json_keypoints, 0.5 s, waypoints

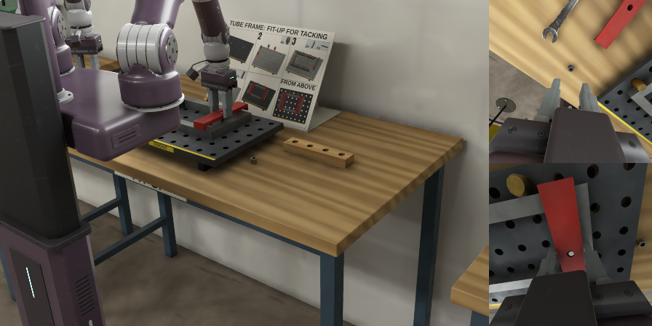R 467 -2 957, 0 0 -100, -1 -100 0, 40. L 340 417 1030, 0 1 -100, 50 -87 0, 33. Base. Camera -758 -1143 1603, 68 59 -44, 63 -77 -5
{"right": {"points": [468.1, -1.2, 1076.5, 467.7, 28.3, 956.4, 467.3, -31.3, 956.6]}, "left": {"points": [340.3, 416.7, 1150.1, 353.3, 394.4, 1029.9, 327.1, 440.2, 1030.2]}, "base": [0.0, 0.0, 0.000]}

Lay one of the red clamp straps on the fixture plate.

{"right": {"points": [467.5, -1.0, 1065.8, 467.1, 23.4, 945.7, 466.8, -26.0, 945.8]}, "left": {"points": [340.1, 416.7, 1150.1, 353.1, 394.7, 1029.9, 326.9, 440.5, 1030.2]}}
